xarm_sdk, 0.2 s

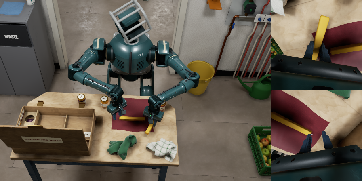R 497 -65 81, 0 0 -100, 68 -73 0, 32. L 516 147 45, 0 0 -100, -43 -90 0, 20. Base. Camera 1601 23 1586, -66 1 -75, -2 100 3
right.set_servo_cartesian([497.2, -65.3, 81.4, -180.0, -0.3, 42.7])
right.set_gripper_position(249)
left.set_servo_cartesian([516.0, 147.4, 44.7, -179.8, 0.1, -25.4])
left.set_gripper_position(157)
base.move(0.0, 0.0, 0.0)

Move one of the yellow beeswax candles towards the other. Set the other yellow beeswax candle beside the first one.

right.set_servo_cartesian([503.8, -80.9, 84.4, -180.2, 0.1, 34.2])
left.set_servo_cartesian([511.4, 138.5, 46.7, -179.8, 0.1, -31.9])
left.set_gripper_position(122)
base.move(-0.2, 0.0, 0.0)
